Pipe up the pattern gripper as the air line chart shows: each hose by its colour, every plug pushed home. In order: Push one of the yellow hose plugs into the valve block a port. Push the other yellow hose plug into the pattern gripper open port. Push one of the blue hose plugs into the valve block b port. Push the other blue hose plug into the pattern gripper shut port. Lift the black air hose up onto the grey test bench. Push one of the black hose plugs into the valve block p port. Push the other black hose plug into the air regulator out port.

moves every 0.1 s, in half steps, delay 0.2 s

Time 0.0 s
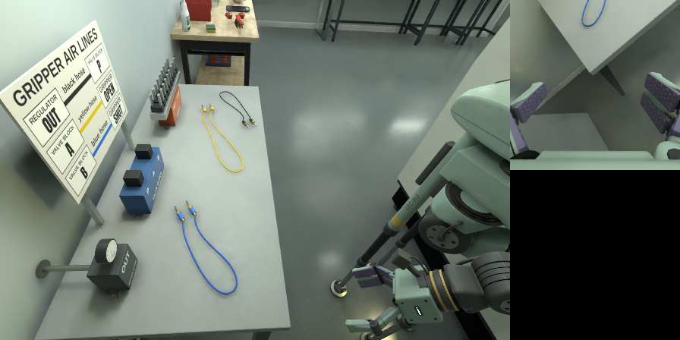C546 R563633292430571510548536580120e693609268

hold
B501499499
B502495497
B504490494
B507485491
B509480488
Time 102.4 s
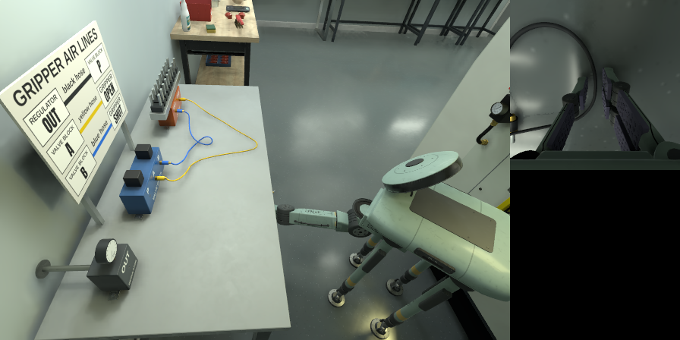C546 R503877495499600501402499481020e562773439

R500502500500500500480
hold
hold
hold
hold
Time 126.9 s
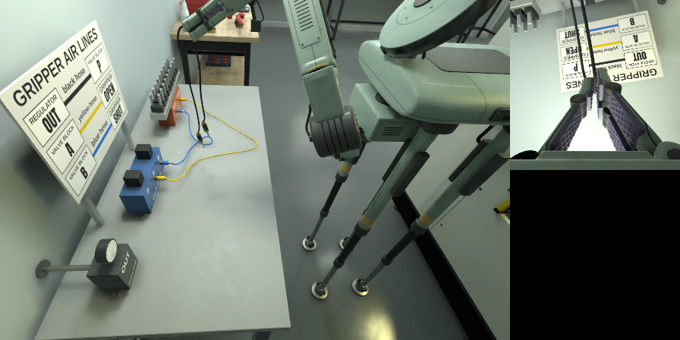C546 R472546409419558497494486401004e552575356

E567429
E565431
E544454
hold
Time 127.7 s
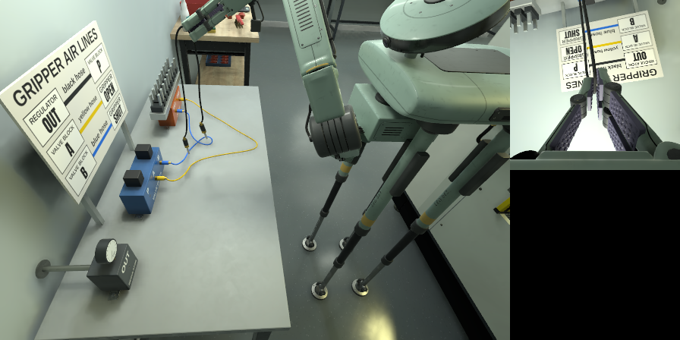C546 R472546409419558497494486401004e552575356

hold
hold
hold
hold
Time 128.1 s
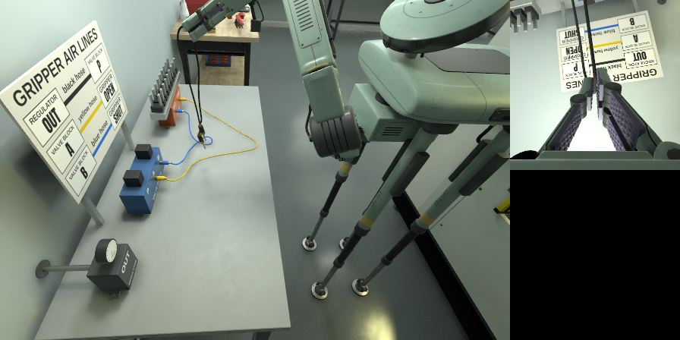C546 R472546409419558497494486401004e552575356

hold
hold
hold
hold
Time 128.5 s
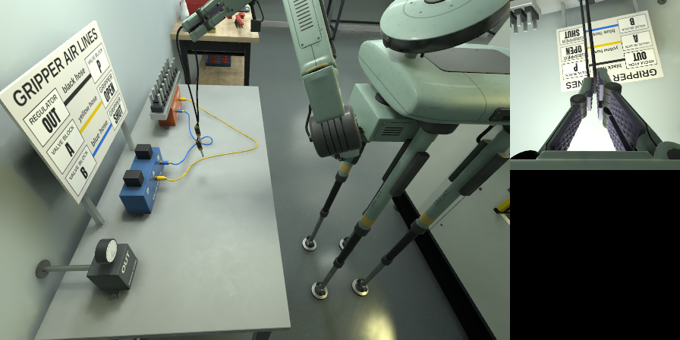C546 R472546409419558497494486401004e552575356

hold
hold
hold
hold
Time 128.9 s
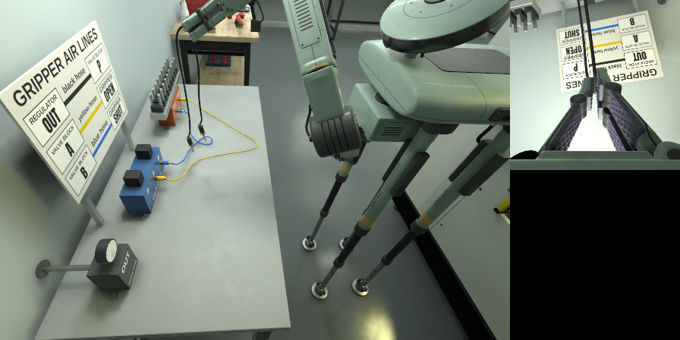C546 R472546409419558497494486401004e552575356

hold
hold
hold
hold
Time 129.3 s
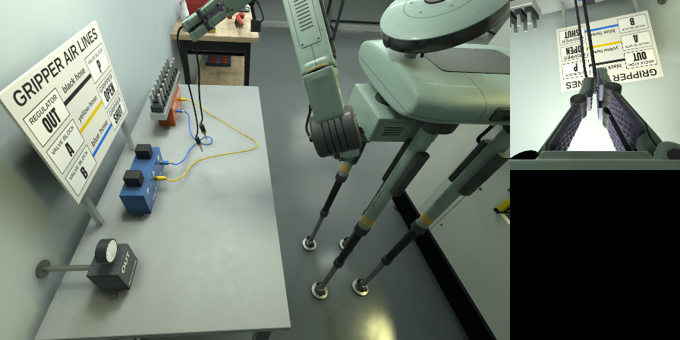C546 R472546409419558497494486401004e552575356

hold
hold
hold
hold
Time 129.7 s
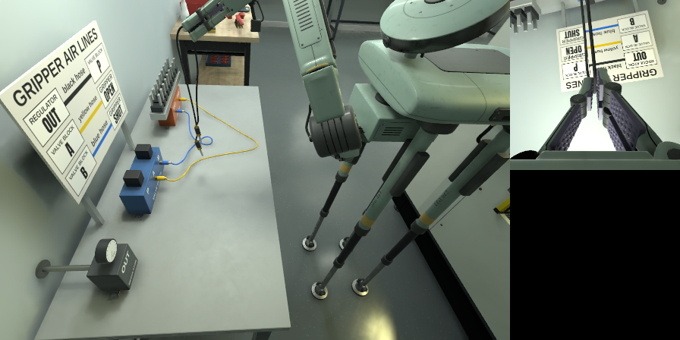C546 R472546409419558497494486401004e552575356

hold
hold
hold
hold
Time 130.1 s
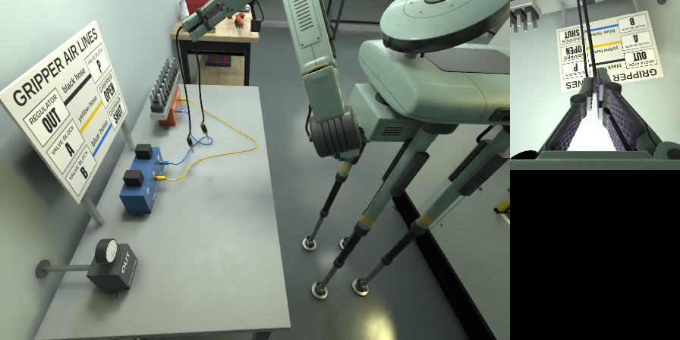C546 R472546409419558497494486401004e552575356

hold
hold
hold
hold
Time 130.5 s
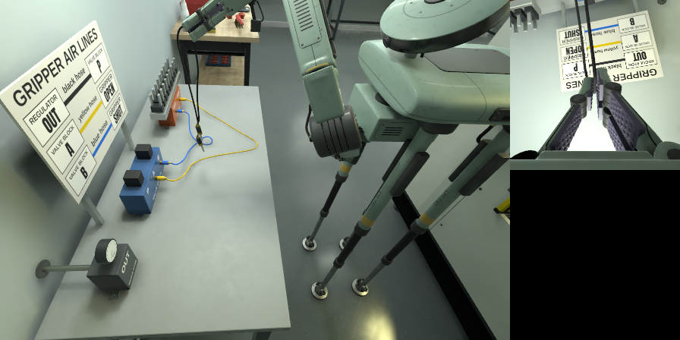C546 R472546409419558497494486401004e552575356

hold
hold
hold
hold
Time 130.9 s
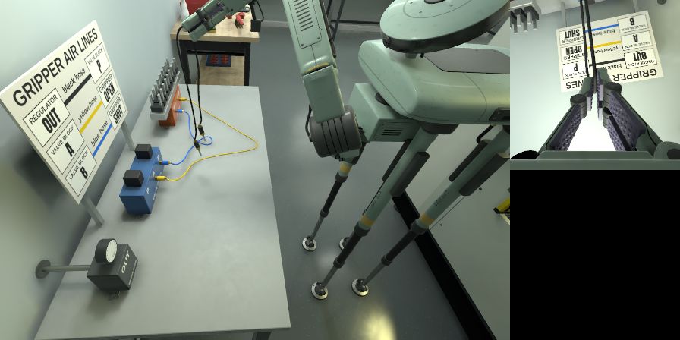C546 R472546409419558497494486401004e552575356

hold
hold
hold
hold
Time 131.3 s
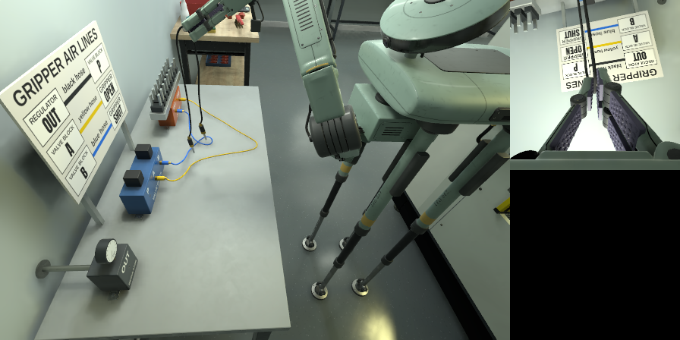C546 R472546409419558497494486401004e552575356

hold
hold
hold
R501500492
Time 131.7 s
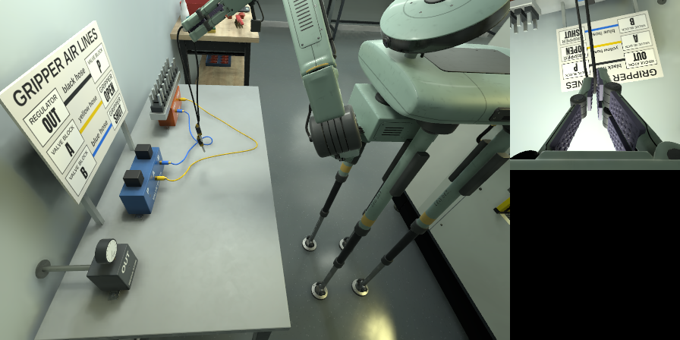C546 R472546409419558497494486401004e552575356

R501500482498498500500
R501498472496496499500
R501498464496494499500
R503498454494492501500
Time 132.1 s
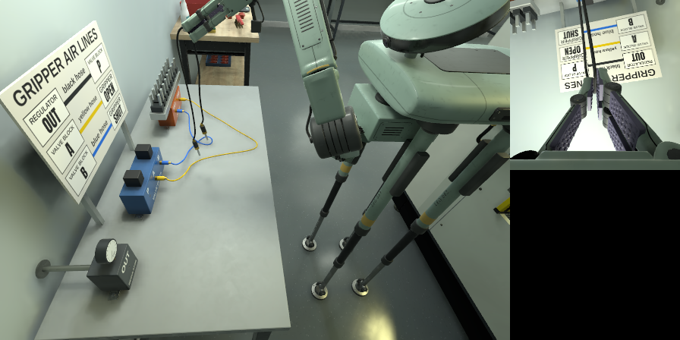C546 R472546407419558496495486401004e552576355

R503498442492490500500
R505498432492488499500e526502482
R504500425492488499500e530502483
R504502423492488499500e528504483
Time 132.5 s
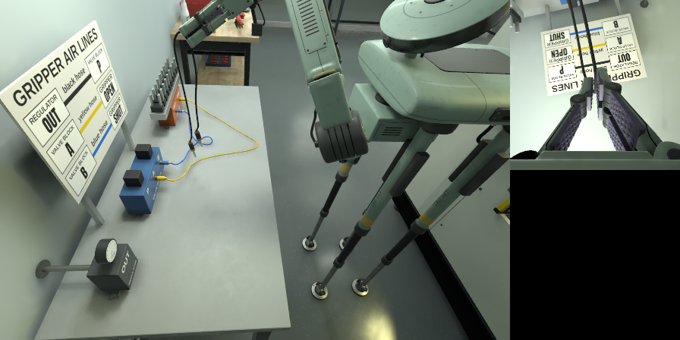C546 R473546397419558489500481402004e555577353

R504502423490488498500
R504502423490488498500
R504504423493488497500
R504504423493488497500
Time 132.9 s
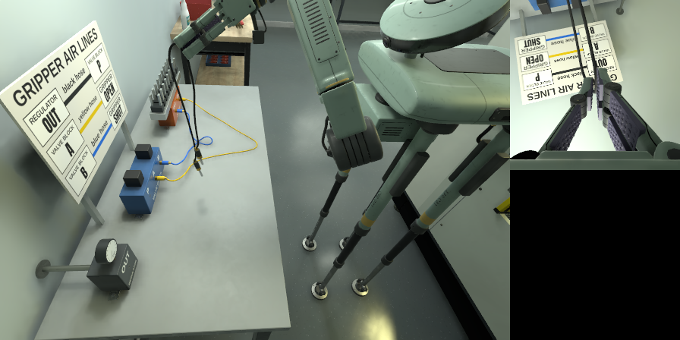C546 R474546381421558478509475404004e561578349

R504506423493488497500
R504508425493488497500
R504510425493490497500e503520484
R504510425493490497500
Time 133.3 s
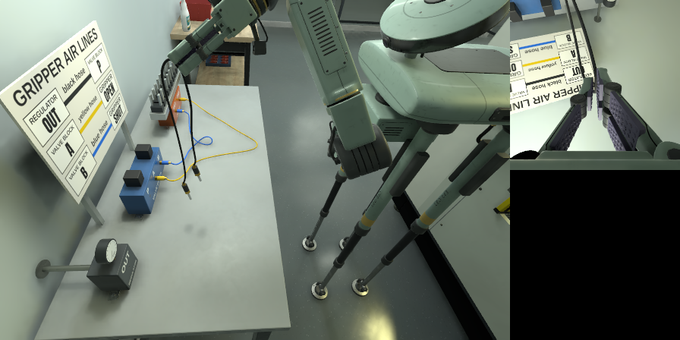C546 R475547364425558468516469406004e565580345

R504514425494490497500
R504516425494488497500
R504518427494490497500
R503524429497490495500
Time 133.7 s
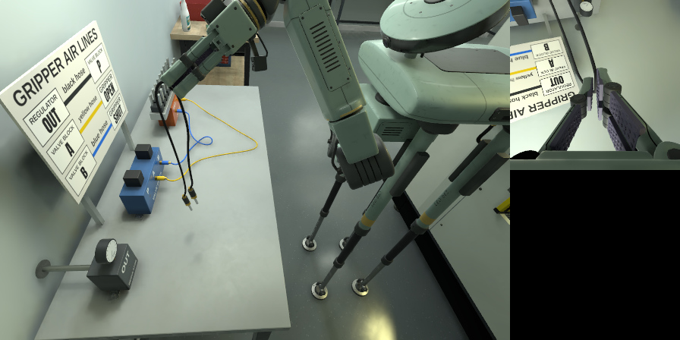C546 R475549347430559460522464409004e566584342

R504530434499490496500e517516485
R502540437499492496500e525516484
R502548447499494496500e528518483
R507560463501496494500e524530478
